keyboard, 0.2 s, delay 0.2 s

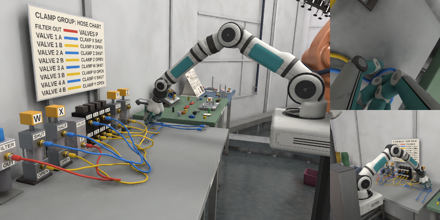R -87 366 1349, -32 89 33, 60 -9 80, 23, tips 0 -17 147, -20 6 93, 15 22 146, -9 13 146, 12 4 124. Base. Camera 393, 0 22 98, 100 -1 0

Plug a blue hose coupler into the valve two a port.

> f4
